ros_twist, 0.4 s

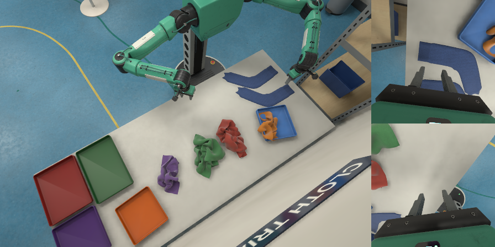R 424 -423 946, 1 10 -99, -79 -61 -7, 47. L 660 211 907, 0 1 -100, 0 -100 -1, 44. Base. Camera 919 -716 2015, -31 17 -94, 52 85 -1

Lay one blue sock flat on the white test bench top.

right_twist: {linear: {x: 0.013, y: 0.064, z: -0.010}, angular: {x: 0.07, y: 0.01, z: 0.24}}
right_gripper: {position: 0.047}
left_twist: {linear: {x: 0.000, y: 0.000, z: 0.000}, angular: {x: 0.00, y: 0.00, z: 0.00}}
left_gripper: {position: 0.044}
cmd_vel: {linear: {x: 0.000, y: 0.000}, angular: {z: 0.000}}
